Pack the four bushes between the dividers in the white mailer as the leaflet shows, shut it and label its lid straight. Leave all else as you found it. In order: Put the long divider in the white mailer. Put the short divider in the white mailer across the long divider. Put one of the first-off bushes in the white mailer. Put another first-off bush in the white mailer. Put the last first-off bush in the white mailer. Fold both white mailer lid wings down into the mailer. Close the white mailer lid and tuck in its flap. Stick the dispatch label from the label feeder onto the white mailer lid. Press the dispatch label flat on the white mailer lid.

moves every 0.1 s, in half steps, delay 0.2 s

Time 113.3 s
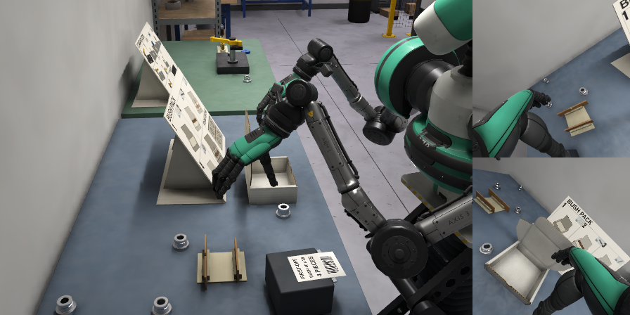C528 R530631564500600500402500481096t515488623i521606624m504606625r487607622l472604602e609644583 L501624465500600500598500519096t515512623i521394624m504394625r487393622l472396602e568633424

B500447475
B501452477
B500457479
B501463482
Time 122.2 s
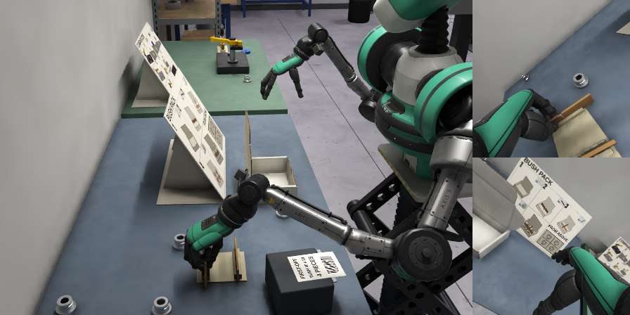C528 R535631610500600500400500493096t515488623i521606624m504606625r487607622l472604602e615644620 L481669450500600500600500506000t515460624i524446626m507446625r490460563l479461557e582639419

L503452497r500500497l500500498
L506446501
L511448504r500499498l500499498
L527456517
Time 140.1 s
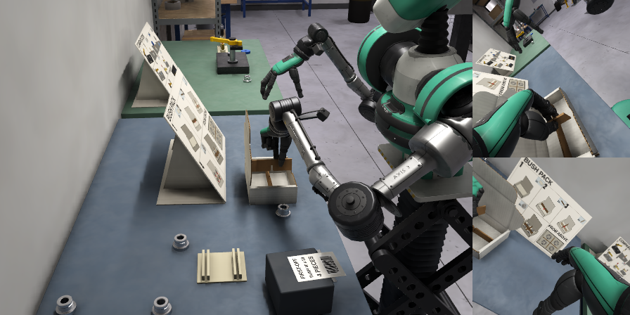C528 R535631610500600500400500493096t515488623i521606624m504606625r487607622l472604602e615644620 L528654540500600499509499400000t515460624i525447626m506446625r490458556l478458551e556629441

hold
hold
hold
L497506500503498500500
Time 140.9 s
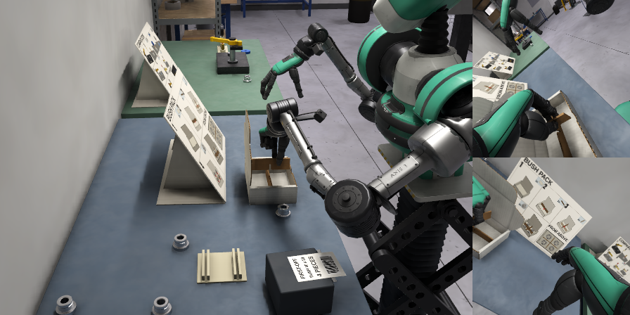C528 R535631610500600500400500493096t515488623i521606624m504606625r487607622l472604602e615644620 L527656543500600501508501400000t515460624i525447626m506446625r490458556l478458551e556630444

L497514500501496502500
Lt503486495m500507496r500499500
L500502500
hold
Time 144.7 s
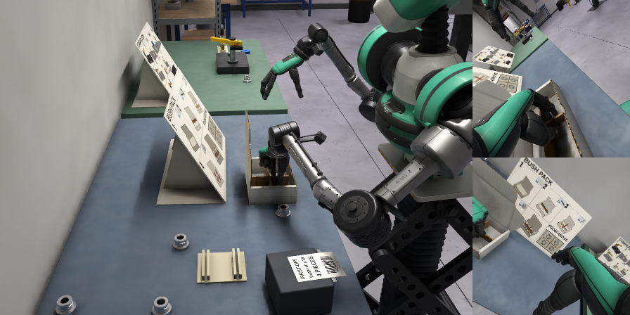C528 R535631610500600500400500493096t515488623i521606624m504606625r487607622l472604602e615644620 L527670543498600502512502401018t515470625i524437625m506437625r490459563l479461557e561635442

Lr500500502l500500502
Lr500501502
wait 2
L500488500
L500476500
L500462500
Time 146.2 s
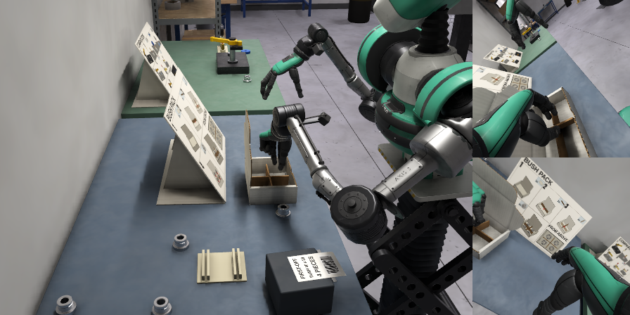C528 R535631610500600500400500493096t515488623i521606624m504606625r487607622l472604602e615644620 L528656540498600502524502403018t515470625i524437625m506437625r490459566l479461559e559631439

L502496465499466498500
L502496465499466498500
L501498466499464498500
L501498466499464498500
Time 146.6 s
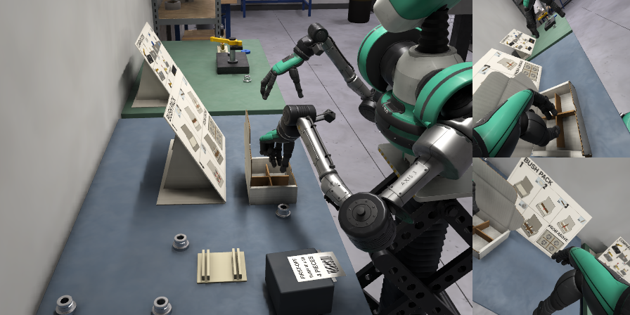C528 R535631610500600500400500493096t515488623i521606624m504606625r487607622l472604602e615644620 L528655534498600501543502410018t515470625i524437625m506437625r490459566l479461559e562632434

L499498467500464500500
L502498468500466500500
L502500468499466498500
L502502468499466498500
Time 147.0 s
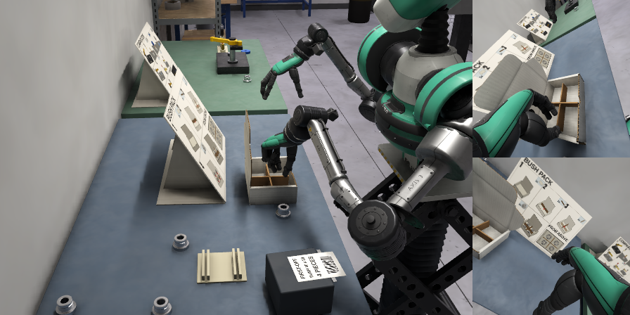C528 R535631610500600500400500493096t515488623i521606624m504606625r487607622l472604602e615644620 L528654527499600501565502424018t515470625i524437625m506437625r490459566l479461559e566634430

L501502466499466498500
L502504465497466500500
L502506465497466500500e511502488
L504510466500466500500
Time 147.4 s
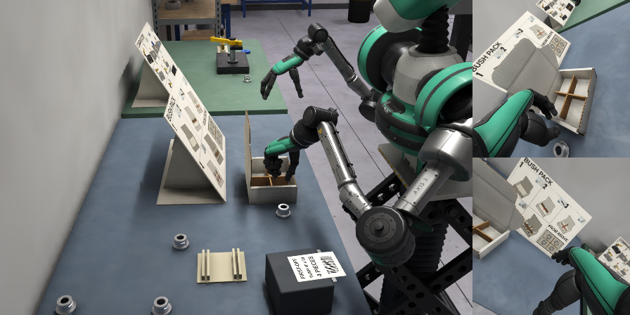C528 R535631610500600500400500493096t515488623i521606624m504606625r487607622l472604602e615644620 L528655520500600501581501442018t515470625i524437625m506437625r490459566l479461559e569635428

L504514466500466500500
L502516468500466500500
L502514470500470500500
L501512476499478498500
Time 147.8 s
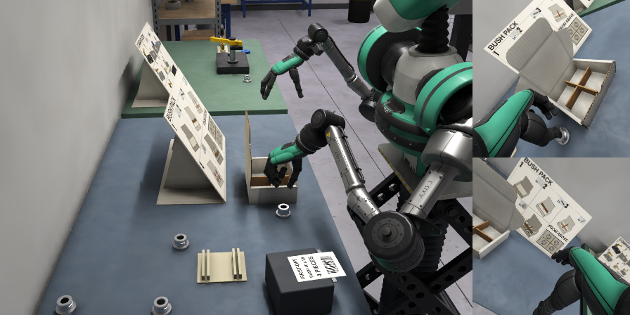C528 R535631610500600500400500493096t515488623i521606624m504606625r487607622l472604602e615644620 L529657513500600501593501464018t515470625i524437625m506437625r490459566l479461559e572636425

L499508483497484500500
L498504491
hold
L500500500500500500500
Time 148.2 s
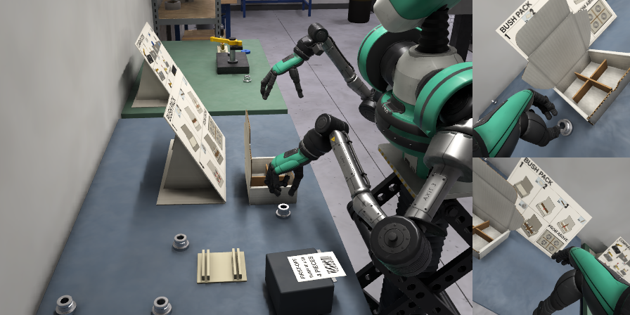C528 R535631610500600500400500493096t515488623i521606624m504606625r487607622l472604602e615644620 L529659508500600500598500481018t515470625i524437625m506437625r490459566l479461559e575638424

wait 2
Lt500504501i500494502m500503498
Lt500517502i498480503m499514486
Lt500531501i497468501m499518469
Lt500535498i494468498m500515458
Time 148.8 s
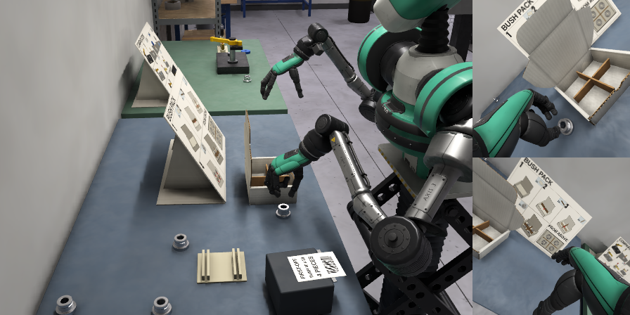C528 R535631610500600500400500493096t515488623i521606624m504606625r487607622l472604602e615644620 L529659508500600500598500481021t515472625i524433626m506439624r490459566l479461559e575638424

Lt501526496i495477496m501505466
Li495489497
Lm500500493
hold
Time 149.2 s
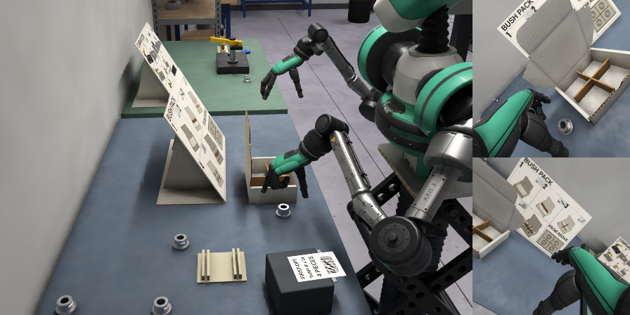C528 R535631610500600500400500493096t515488623i521606624m504606625r487607622l472604602e615644620 L529659508500600500598500481069t515510624i517395624m506456577r490459566l479461559e575638424

Lt500493501i499502501
L502506499t499487501i499508501
L502514499t499485501i499511501
L502522499t500487500i500513500
L500524500t500488500i500513500
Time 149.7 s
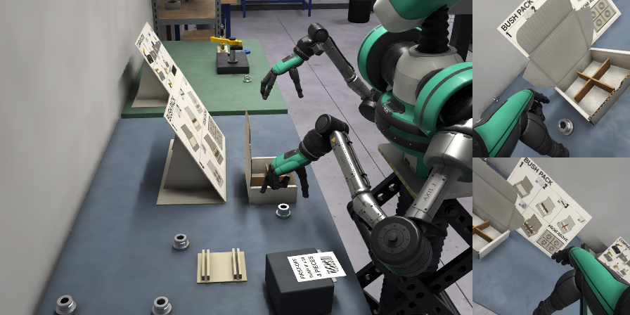C528 R535631610500600500400500493096t515488623i521606624m504606625r487607622l472604602e615644620 L529660508500600500598500481058t515502624i515401625m506457574r490459566l479461559e576638424

L498524501t500493500i500513500
L500522500t500492500i500506500
L499522498i500505500
L500524497t500498500
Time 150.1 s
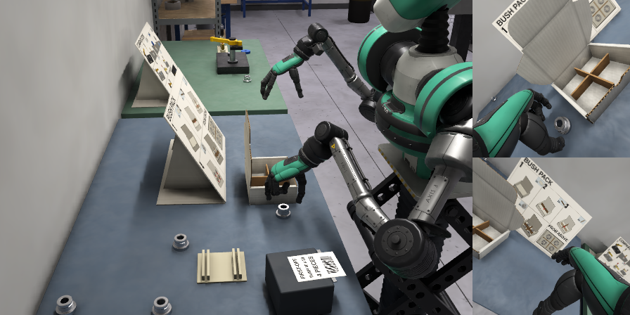C528 R535631610500600500400500493096t515488623i521606624m504606625r487607622l472604602e615644620 L529665508500600500598500481037t515489624i515417625m506457574r490459566l479461559e578639423

L502522499t500494500i500508500m500500498r500500499l500500499
L502520499t500501500i500501500m500499500r500500501l500500501
Lt500495500i500506500m500500499r500500499l500501500
Lt500502500i500498500m500500501r500500501l500500501
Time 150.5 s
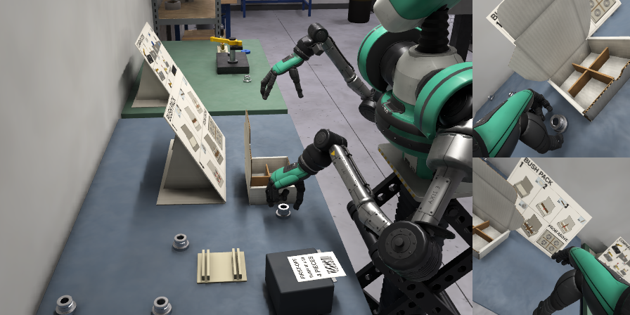C528 R535631610500600500400500493096t515488623i521606624m504606625r487607622l472604602e615644620 L529670508500600500598500481028t515483624i515423625m506457573r490459565l479461559e580640423

Lt500501500
hold
L500500500t500497500i500503500
Lt500495500i500505500
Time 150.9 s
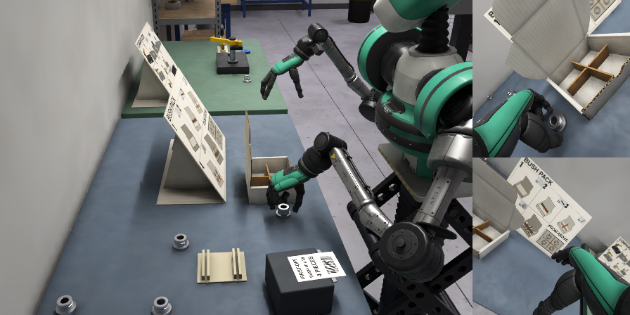C528 R535631610500600500400500493096t515488623i521606624m504606625r487607622l472604602e615644620 L529671507500600500598500481029t515484624i515423625m506457574r490459566l479461560e580640423

Lt500495500
Lt500495500i500505500
Lt500496500i500505500
Lt500496500
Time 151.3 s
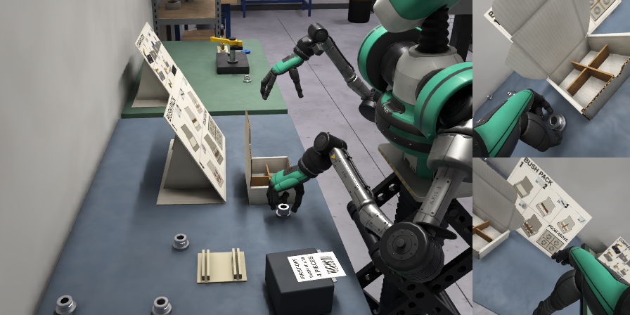C528 R535631610500600500400500493096t515488623i521606624m504606625r487607622l472604602e615644620 L529671507500600500598500481022t515479625i515427625m506457574r490459566l479461560e580640423

Lt500496500i500505500
Lt500496500i500505500
Lt500495500i500505500
Lt500495500i499500500
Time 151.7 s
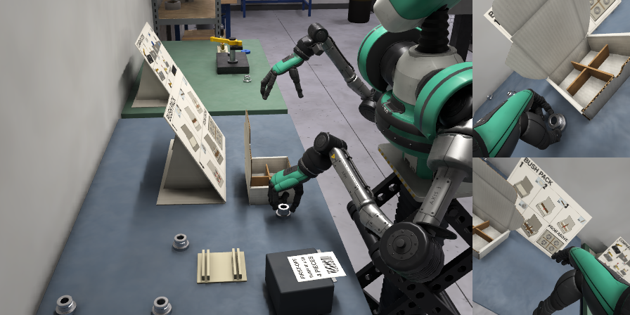C528 R535631610500600500400500493096t515488623i521606624m504606625r487607622l472604602e615644620 L529671507500600500598500481015t515475625i515432626m506457574r490459566l479461560e580640423

Lt500496499i500505499
Lt501490497i502511497m500500498r500500497l500500498
Lt502484495i503518495m500500497l501500497
Lt501484495i502518495m500500497r500500497
Lt501483495m500500497r500500497l501499497
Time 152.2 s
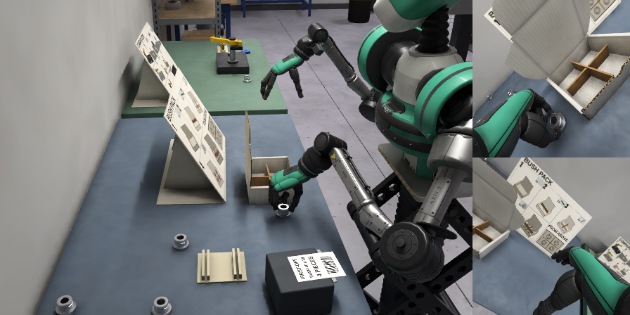C528 R535631610500600500400500493096t515488623i521606624m504606625r487607622l472604602e615644620 L529671507500600500598500481013t515473625i515433626m506457574r490459566l478461559e580640423

Lm500500497r500500497
Lm500500497r500500497l500500498
Lm500500497r500500497l500500498
hold
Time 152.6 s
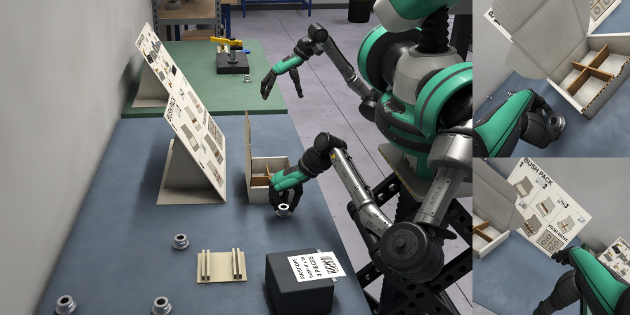C528 R535631610500600500400500493096t515488623i521606624m504606625r487607622l472604602e615644620 L529671507500600500598500481012t515472624i515434625m506457569r490459561l479460555e580640423

L500496500m500500497r500499497l500499498e493496498
L500486500
L500474500m500500497l500499498
L500456500m500499498r499499499
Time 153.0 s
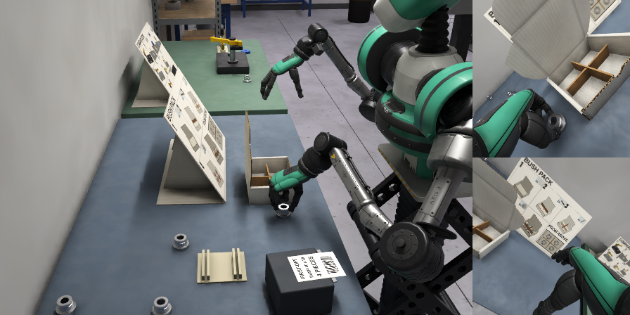C528 R535631610500600500400500493096t515488623i521606624m504606625r487607622l472604602e615644620 L529670507500600500598500481012t515472624i515434625m506456566r490459558l479459553e579640422

L501442502
L502438506500504500500
L502444512500510500500
L502462524500522500500r500499499
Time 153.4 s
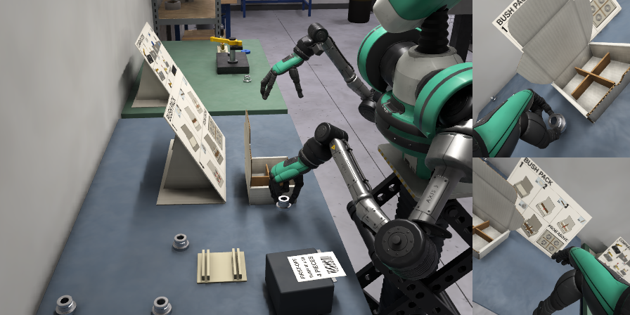C528 R535631610500600500400500493096t515488623i521606624m504606625r487607622l472604602e615644620 L529661507499600500598501481012t515472624i515434625m506456563r490458557l478459551e575638424

L502478537500530500500
L502492544500536500500
L502498547500536500500e479490512
L499500547500538500500
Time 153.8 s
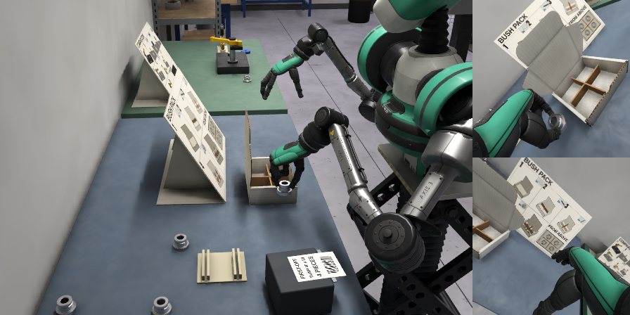C528 R535631610500600500400500493096t515488623i521606624m504606625r487607622l472604602e615644620 L529654513499600500594501465012t515472624i515434625m506456563r490457556l478459551e571637427

L499498547500538500500
L501498546502538499500
L502496544502536499500
L503498542500536500500
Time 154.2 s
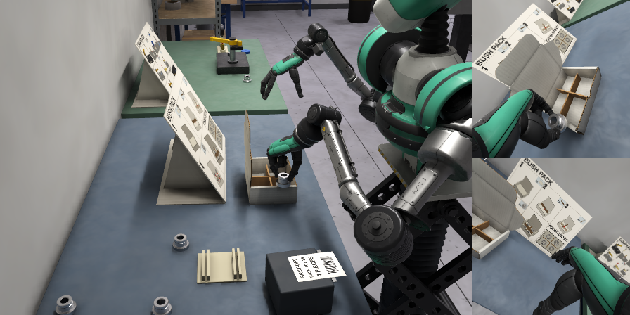C528 R535631610500600500400500493096t515488623i521606624m504606625r487607622l472604602e615644620 L529654523500600499581500441012t515472624i515434625m506456563r490457556l478459551e566635431

L504498540501534502500
L502498532503526500500
L502496524502518499500
L500498513500510500500
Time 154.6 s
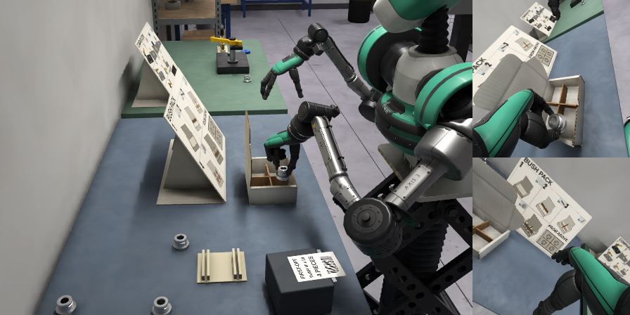C528 R535631610500600500400500493096t515488623i521606624m504606625r487607622l472604602e615644620 L530654530500600500566500425012t515472624i515434625m506456563r490457556l478459551e564634434

hold
hold
hold
hold
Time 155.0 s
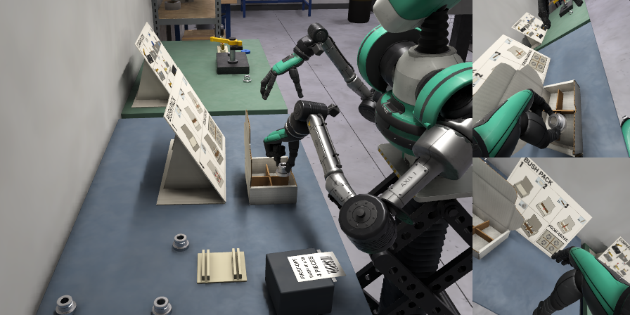C528 R535631610500600500400500493096t515488623i521606624m504606625r487607622l472604602e615644620 L530654534500600500559500419012t515472624i515434625m506456563r490457556l478459551e562633436

hold
L502498499
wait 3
L500510500500498500500
L498520501500496500500
L498530501500494500500
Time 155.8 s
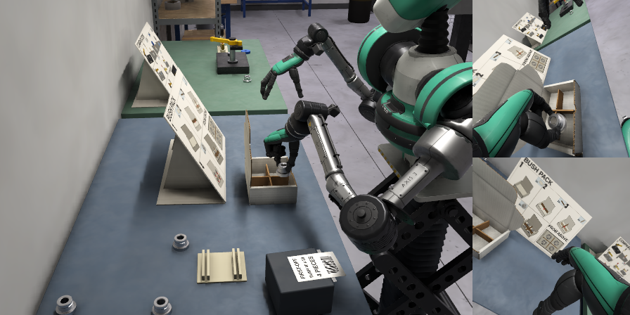C528 R535631610500600500400500493096t515488623i521606624m504606625r487607622l472604602e615644620 L530654534500600500559500419012t515472624i515434625m506456563r490457556l478459551e562634436

L497532500500494500500
L497532500500494500500
L497528500t500484495i503518494
L500524500
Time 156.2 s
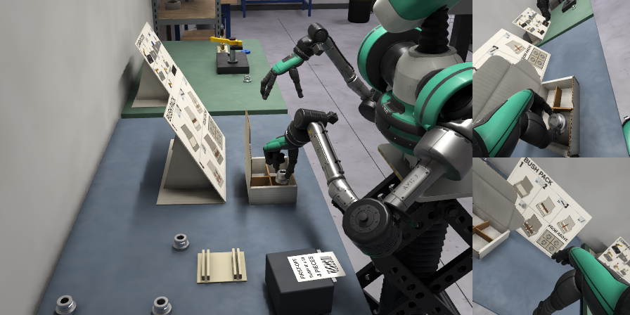C528 R535631610500600500400500493096t515488623i521606624m504606625r487607622l472604602e615644620 L529660534500600500562500422012t515472624i515434625m506456563r490457556l478459551e564636435

L500520500
L500518500
L500520500
L499518498t503482495i503516495
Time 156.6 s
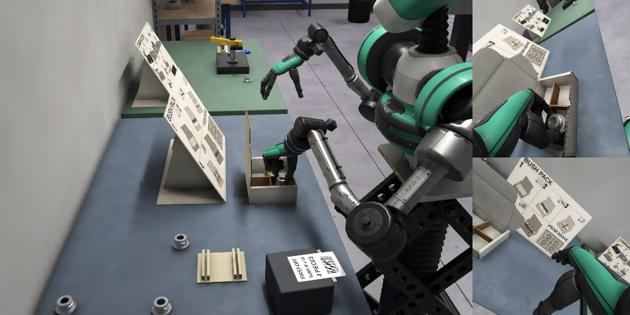C528 R535631610500600500400500493096t515488623i521606624m504606625r487607622l472604602e615644620 L529665534500600500563500422013t514473624i515435625m506456563r490457556l478459551e566637435

L499516498
hold
L500502500
hold
